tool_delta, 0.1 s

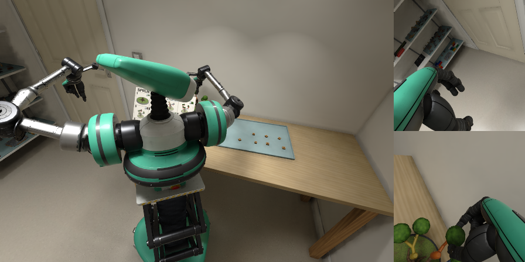R 13 643 1254, 0 100 -1, -31 1 95, 19, tips 14 22 124, 15 67 125, 6 45 63, -10 43 56, -22 42 51. L -599 504 879, 0 100 0, 75 0 -66, 45, tips 15 -16 124, 24 -76 125, 6 -77 125, -10 -40 66, -21 -39 59. Base. Camera 835, 2 63 77, 100 -3 0

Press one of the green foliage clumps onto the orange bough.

R500500500500500500503t500497500i500503500m500500500r500500499l501499501 L500500500500500500501t500500500i500500500r500500500l500500500 B500500500
